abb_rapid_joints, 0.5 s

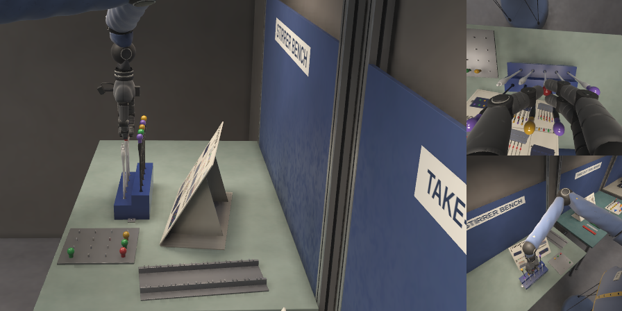R joints 101 13 -112 107 -68 4 110, 662 68 247, 0 0 -100, 29 96 0, 1, tips 0 -13 176, 15 10 177, -15 12 178. Torso joints 913. Base. Camera 268 -1819 866, 36 87 -34, 93 -37 3
MoveAbsJ [100.9,13.2,-111.9,107.1,-68.4,4.3,109.9], vmax, fine, tool0;
g_MoveTo 1.3;
Set_thumb [0.0,-12.8,175.7];
Set_index [15.2,9.8,176.9];
Set_middle [-15.2,12.2,177.6];
Set_torso [912.5];
Set_base [0.0,0.0,0.0];

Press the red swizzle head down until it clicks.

MoveAbsJ [100.7,13.0,-112.0,107.2,-68.5,4.1,110.1], vmax, fine, tool0;
g_MoveTo 6.3;
Set_thumb [0.0,-15.9,175.8];
Set_index [15.2,12.6,176.7];
Set_middle [-15.2,15.1,177.4];
